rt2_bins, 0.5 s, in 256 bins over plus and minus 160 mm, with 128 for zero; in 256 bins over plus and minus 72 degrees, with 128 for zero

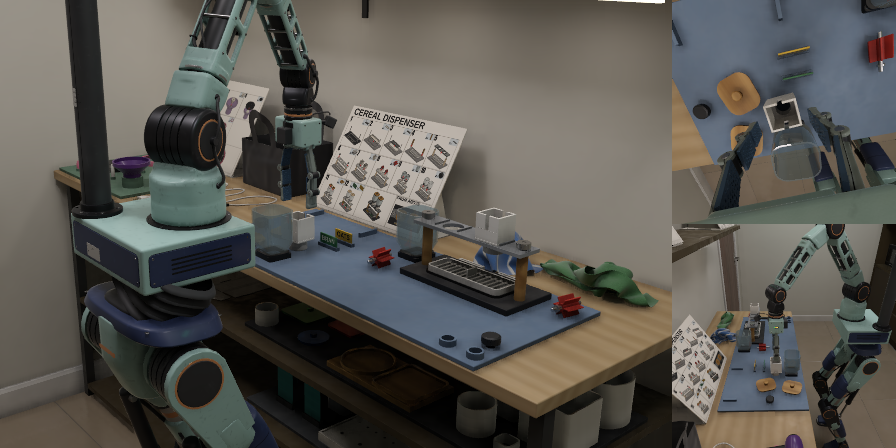R 445 220 138, 0 0 -100, 5 -100 0, 76. Base. Camera -706 -1271 669, 62 73 -30, 76 -64 1

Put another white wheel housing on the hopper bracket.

0 128 129 89 128 127 128 114 128 128 128
